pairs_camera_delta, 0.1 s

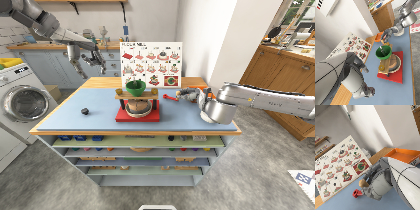R 123 -57 568, -79 -5 61, 53 -54 65, 16, tips 15 32 134, 26 65 135, 7 62 135, -11 47 60. L -243 -123 403, 0 77 63, -72 44 -54, 31, tips 13 -18 134, 16 -83 136, 7 -47 80, -11 -44 71. Camera 383, 0 -77 -63

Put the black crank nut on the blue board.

R: position x=+0 y=+2 z=+2 rotation rx=+0.0 ry=+0.0 rz=+0.1 grip=-15 thumb thumb_x=-3 thumb_y=+19 thumb_z=-6 index index_x=-1 index_y=-10 index_z=-3 middle middle_x=+0 middle_y=-9 middle_z=-4 ring ring_x=+0 ring_y=-1 ring_z=+0 | L: position x=+0 y=+0 z=+0 grip=-1 thumb thumb_x=+0 thumb_y=+0 thumb_z=+0 middle middle_x=+0 middle_y=+0 middle_z=+0 ring ring_x=+0 ring_y=+0 ring_z=+0
